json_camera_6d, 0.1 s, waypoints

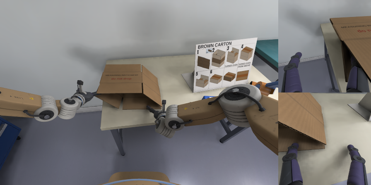R 132 93 734, 10 -22 97, 99 7 -9, 126, tips 0 -81 144, 0 74 147. L -268 -18 715, 7 -34 94, 100 4 -6, 126, tips 0 78 145, 0 -74 147. Base. Head 0 50. Camera 638, 0 -64 -77
{"right": {"position": [0.132, 0.093, 0.734], "rotation": [0.047, -0.974, -0.221, 0.994, 0.068, -0.091], "gripper": 0.126, "thumb": [0.000, -0.081, 0.144], "index": [0.000, 0.074, 0.147]}, "left": {"position": [-0.268, -0.018, 0.715], "rotation": [0.016, -0.939, -0.344, 0.998, 0.038, -0.056], "gripper": 0.126, "thumb": [0.000, 0.078, 0.145], "index": [0.000, -0.074, 0.147]}, "base": [0.000, 0.000, 0.000], "head": [-0.001, 0.871]}

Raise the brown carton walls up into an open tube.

{"right": {"position": [0.135, 0.100, 0.738], "rotation": [-0.004, -0.979, -0.205, 0.991, 0.023, -0.129], "gripper": 0.123, "thumb": [0.000, -0.068, 0.148], "index": [0.000, 0.074, 0.147]}, "left": {"position": [-0.280, -0.011, 0.722], "rotation": [0.025, -0.938, -0.346, 0.998, 0.043, -0.044], "gripper": 0.124, "thumb": [0.000, 0.070, 0.148], "index": [0.000, -0.074, 0.146]}, "base": [0.000, 0.000, 0.000], "head": [-0.002, 0.871]}
